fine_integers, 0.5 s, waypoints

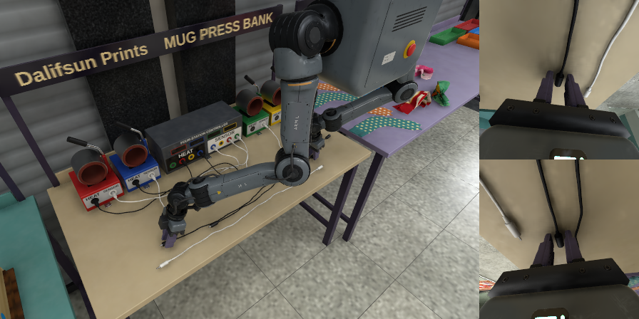R 189 -132 817, 1 -26 -97, 100 5 0, 25. L 180 622 818, 5 36 -93, -99 14 0, 25. Base. Camera -450 789 1730, 59 -46 -66, -61 -79 0
18861,-13195,81699,20313,21270,-2700,2482,17976,62199,81787,-18605,21515,3499,2542,0,0,0

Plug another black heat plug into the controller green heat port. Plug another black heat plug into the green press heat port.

18851,-13183,81674,20214,21348,-2658,0,18056,62242,81719,-18505,21586,3488,42,-1,-1,1
